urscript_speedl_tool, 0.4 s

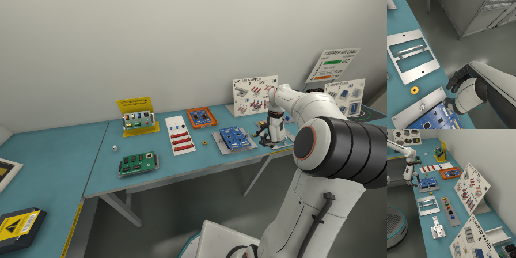R 399 558 536, -29 88 37, 60 47 -65, 25, tips 21 43 177, 33 89 178, 9 89 178, -14 57 94, -30 55 85. Base. Head 18 42. Camera 667, 0 67 74, 100 0 0

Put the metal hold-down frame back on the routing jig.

speedl(in_tool([0.130, 0.016, -0.032, -0.31, -0.28, -0.55]), a=5)
rq_move(201)
set_thumb([0.000, -0.003, 0.000])
set_index([0.000, 0.005, 0.000])
set_middle([0.000, 0.002, 0.000])
set_ring([0.000, 0.000, 0.000])
set_little([0.000, 0.000, 0.000])
set_base([0.000, 0.000, 0.000])
set_head([0.00, 0.00])
